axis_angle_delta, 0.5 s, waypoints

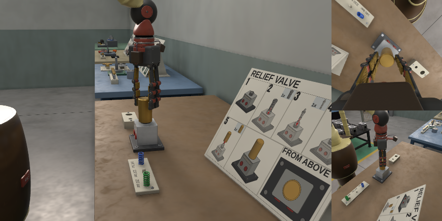R 552 150 999, 0 2 -100, -78 62 1, 54. Camera 554 -854 1250, 6 96 -27, 100 -6 0

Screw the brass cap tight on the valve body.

position: 0.0 0.0 0.1; rotation: 0.00 -0.01 1.00 59.7
